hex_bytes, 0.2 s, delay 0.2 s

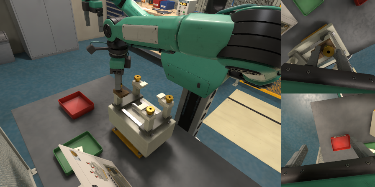R -222 242 859, 0 100 0, 71 0 -70, 110. L -62 359 525, 0 100 0, -1 0 100, 40. Base. Camera 631, 4 61 79, 100 -7 0

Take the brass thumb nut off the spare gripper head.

8008008008008008000007FF8028027FE7F9D1DA39800800800
